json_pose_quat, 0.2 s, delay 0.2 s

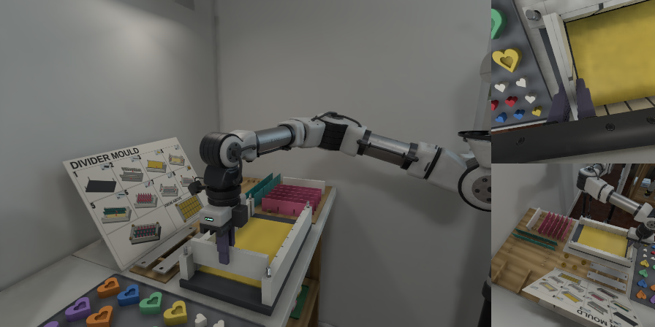R 734 301 79, 0 0 -100, 0 -100 0, 11. Base. Camera 481 731 397, 42 -88 -24, -91 -42 -3
{"arm": {"position": [0.734, 0.301, 0.079], "rotation": [0.000, -1.000, 0.000, -0.001], "gripper": 0.011}, "base": [0.000, 0.000, 0.000]}

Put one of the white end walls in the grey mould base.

{"arm": {"position": [0.733, 0.301, 0.056], "rotation": [0.001, -1.000, -0.001, 0.000], "gripper": 0.000}}
